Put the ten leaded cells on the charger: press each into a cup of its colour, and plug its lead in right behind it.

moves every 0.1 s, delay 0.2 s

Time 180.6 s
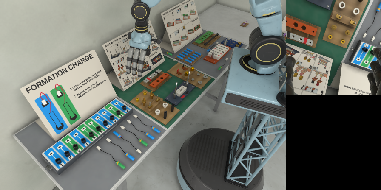C545 R499665480500600500462500407152t500408676i530590678m500590678r470590678e579513470

hold
Ri500503499r500503499
Ri500513494r500513494
Ri500520490r500520490
Ri500528483r500528483
Ri500522485r500522485
Ri500512490r500512490
Ri500506494r500506494
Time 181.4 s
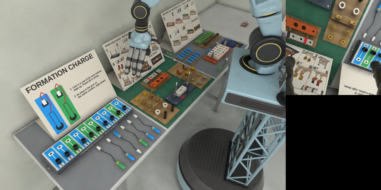C545 R499665480500600500462500407152t500407676i530618663m500590678r470618663e579513470

Ri500504496r500504496
Ri500505495r500505495
R500501496500501500500t500504500m500497500
R500502489499502499500t500507500m500493500
R500504478499504498500t500510500m500490500
R499505467498506496500t500511500m500490500
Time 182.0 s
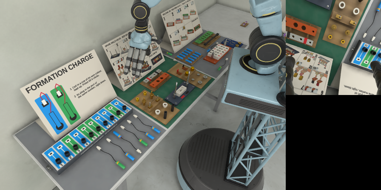C545 R499666479500600500461500408152t500410676i530620662m500588678r470620662e578513469

R499507459497507496500t500510499m500490499
R499508457497508496500t500508499m500490499
R499508457497508496500t500506499m500489499
R499507457497507496500t500506500m500489500
R499507458497507496500t500507500m500489500
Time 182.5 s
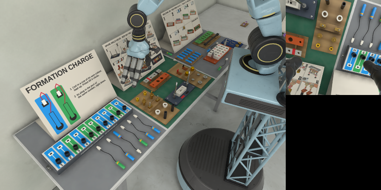C545 R499669459506600496450499413124t500424676i530619662m500571678r470619662e572515463

R499507458497508496500t500508500m500489500
R500509458497508496500t500508500m500489500
R500509458497507496500t500509500m500489500
R500507464497506496500t500509500m500488500
R500505475498504497500t500509500m500488500
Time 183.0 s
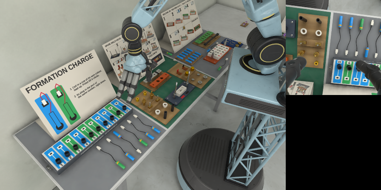C545 R499673436513599490438500422098t500433676i530619662m500555678r470619662e565520456

R500503486498503499500t500509500m500488500
Rt500509500m500488500
Rt500509500m500488500
Rt500509500m500495500
Rt500510500m500496500
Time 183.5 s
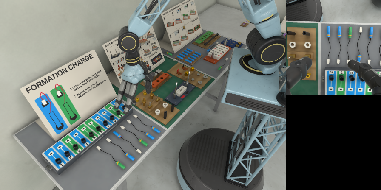C545 R499675427516598486433500425068t500446676i530619662m500537678r470619662e563521454

Rt500511500m500497500
Rt500512500
Rt500512500
Rt500503499i500505496m500494499r500505496
Rt500509498i500502498m500484496r500502498
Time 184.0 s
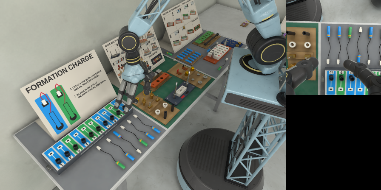C545 R499675427516598486433500425046t500461676i530619662m500530678r470619662e563521455

R502503499t500502500i500505495m500498501r500505495
R504509498499499498500t500504500m500500501
R508520497497499497500t500503501m500504502
R512533495496500495500t500504501
R517541494495500494500t500504500e471524506
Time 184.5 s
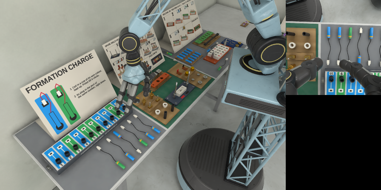C545 R500678426517597485434500425034t500467675i530619662m500525678r470619662e560523456

R517544492494499494500t500501500m500499500e468527508
R517544493494499494500t500505499i500504497m500492498r500504497e468530511
R518543494494500493500t500503500i500505495m500500501r500505495
R517537495495500494500t500505499i500504496m500495499r500504496
R513527496496500496500t500501500i500503497m500504501r500503497
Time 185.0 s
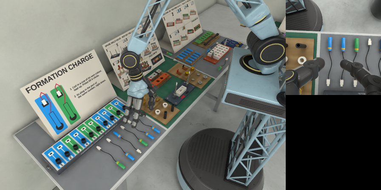C545 R509700422528593476435500424027t500471676i530621661m500521677r470621661e543538460

R509516498497500498500
hold
R501501500
hold
R500500501
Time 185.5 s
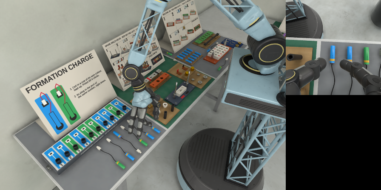C545 R514711421533590471435500424027t500474675i530624657m500524678r470624657e537545464

hold
hold
R500500501
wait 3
R502506499499500499500
R503513499498500497500
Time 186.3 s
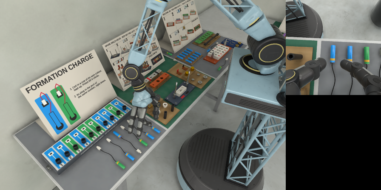C545 R513711421533590471435500424027t500474675i530624657m500524678r470624657e537545464

R504521499497500496500
R505525498497500496500
R504522498497500497500
R503516498
R502510500
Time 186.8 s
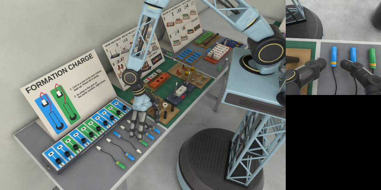C545 R516720420538587468435501424027t500474675i530624657m500524678r470624657e530556468

R501505500
R499503500500500500500
Rt500499501
hold
Rt500499501
